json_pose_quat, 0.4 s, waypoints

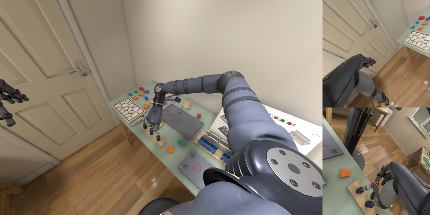R 456 -217 147, -1 -1 -100, -62 78 0, 2, tips 17 34 106, 19 58 108, 6 43 67, -10 40 60, -21 40 54. L 549 217 439, 0 0 -100, -100 0 0, 96, tips 15 12 123, 21 -106 124, 4 -106 125, -13 -107 122, -28 -104 102. Base. Head -31 44. Camera 121 -42 668, 62 -37 -69, -51 -86 0
{"right": {"position": [0.456, -0.217, 0.147], "rotation": [0.006, 0.331, -0.944, 0.002], "gripper": 0.002, "thumb": [0.017, 0.034, 0.106], "index": [0.019, 0.058, 0.108], "middle": [0.006, 0.043, 0.067], "ring": [-0.010, 0.040, 0.060], "little": [-0.021, 0.040, 0.054]}, "left": {"position": [0.549, 0.217, 0.439], "rotation": [0.001, 0.707, -0.707, 0.000], "gripper": 0.096, "thumb": [0.015, 0.012, 0.123], "index": [0.021, -0.106, 0.124], "middle": [0.004, -0.106, 0.125], "ring": [-0.013, -0.107, 0.122], "little": [-0.028, -0.104, 0.102]}, "base": [0.000, 0.000, 0.000], "head": [-0.538, 0.759]}

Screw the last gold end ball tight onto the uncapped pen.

{"right": {"position": [0.457, -0.219, 0.147], "rotation": [0.002, -0.064, -0.998, 0.000], "gripper": 0.000, "thumb": [0.018, 0.036, 0.105], "index": [0.019, 0.054, 0.107], "middle": [0.006, 0.045, 0.065], "ring": [-0.010, 0.040, 0.059], "little": [-0.021, 0.041, 0.052]}, "head": [-0.535, 0.760]}
